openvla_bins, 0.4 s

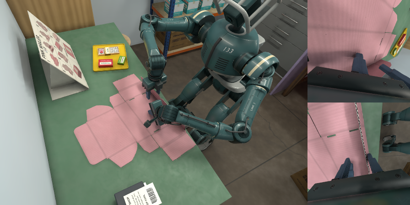R -3 -42 985, -7 61 79, 81 -42 39, 51. L -15 47 985, -39 1 92, -33 -94 -13, 0. Base. Camera 823, 7 -61 -79

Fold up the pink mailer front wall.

137 123 132 128 127 128 139 128 128 128 128 128 128 1 128 128 128
